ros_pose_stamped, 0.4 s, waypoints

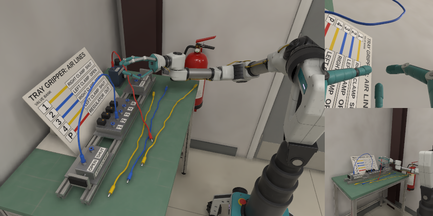R 732 -100 242, 63 76 17, 17 -35 92, 30, tips 0 -21 199, 18 11 199, -18 11 200. Camera 330 738 740, 21 -76 -62, -96 -27 1
pose: {position: {x: 0.7318, y: -0.0996, z: 0.2416}, orientation: {x: 0.326, y: 0.555, z: 0.755, w: 0.125}}
gripper: {position: 0.0296}
thumb: {thumb_x: 0.0000, thumb_y: -0.0212, thumb_z: 0.1994}
index: {index_x: 0.0184, index_y: 0.0107, index_z: 0.1993}
middle: {middle_x: -0.0182, middle_y: 0.0108, middle_z: 0.1996}

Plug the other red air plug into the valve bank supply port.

pose: {position: {x: 0.6916, y: -0.0279, z: 0.2225}, orientation: {x: 0.053, y: 0.714, z: 0.681, w: 0.153}}
gripper: {position: 0.0300}
index: {index_x: 0.0183, index_y: 0.0106, index_z: 0.1993}
middle: {middle_x: -0.0181, middle_y: 0.0108, middle_z: 0.1997}
